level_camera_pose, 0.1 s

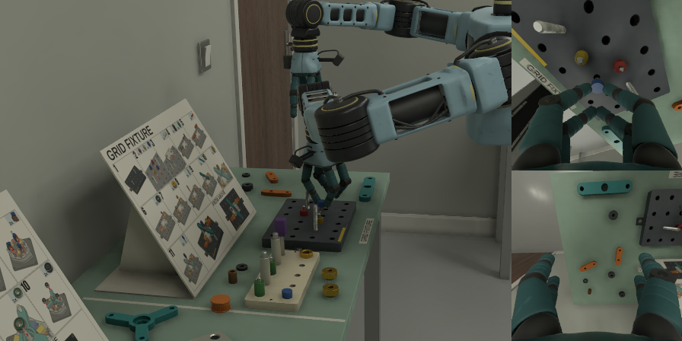R 106 393 1743, 0 100 0, -27 0 -96, 112, tips 19 -66 131, 19 66 131, -19 66 131, -19 -66 131. L 130 535 1491, 10 99 9, -67 0 74, 13, tips 19 15 130, 19 -14 131, -19 -7 128, -19 6 128. Base. Camera 596, -1 30 95, 100 5 0
R526598686500600500473500404112t500500500i500500500m500500500r500500500 L533634623510599509433500574013t500500500i500500500m500500500r500500500 B500500500

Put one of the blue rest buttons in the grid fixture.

L532635623510599510433500574000t500492497i500513495m500503498r500497498
